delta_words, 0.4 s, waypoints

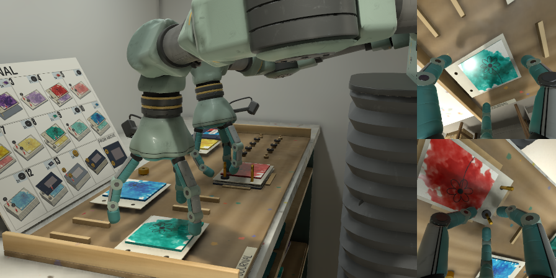R 31 282 920, 18 97 -18, -32 -12 -94, 41, tips 0 -28 146, 25 14 147, -25 14 146. L -69 266 644, -1 100 -1, 31 2 95, 130, tips 0 73 147, 63 -36 147, -63 -36 147. Base. Camera 325, 0 23 97, 100 0 0

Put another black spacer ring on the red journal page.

R right 1 up 8 open 2t500496501i501500500m500500500 L right 0 tipaway 1 open 1t500500500i500500500m500500500 B500500500
